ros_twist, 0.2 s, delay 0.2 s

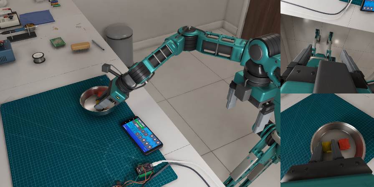R 632 -434 36, 63 -35 -69, -48 -88 0, 27. L 344 -31 198, 0 0 -100, 0 -100 0, 94. Camera 837 321 726, -34 -69 -64, -89 45 -1

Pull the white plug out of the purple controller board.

right_twist: {linear: {x: -0.001, y: 0.003, z: 0.002}, angular: {x: 0.00, y: 0.00, z: 0.00}}
right_gripper: {position: 0.042}
left_twist: {linear: {x: 0.000, y: 0.000, z: 0.000}, angular: {x: 0.00, y: 0.00, z: 0.00}}
left_gripper: {position: 0.094}
